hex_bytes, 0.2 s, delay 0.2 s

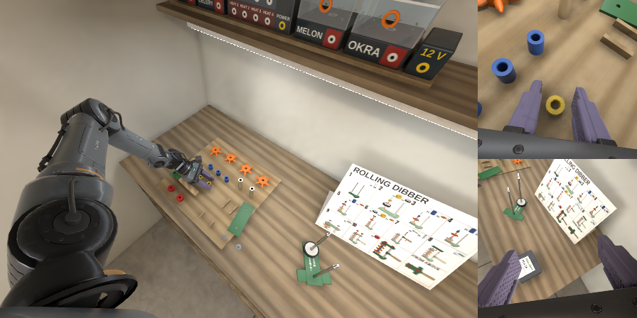R 536 285 -210, -9 69 72, 85 -32 42, 94. L -138 809 481, 69 71 -14, -20 0 -98, 38. Base. Camera 838, 0 79 61, 100 0 0

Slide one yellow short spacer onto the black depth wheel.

800800800800800800000800800800800800800E75800800800
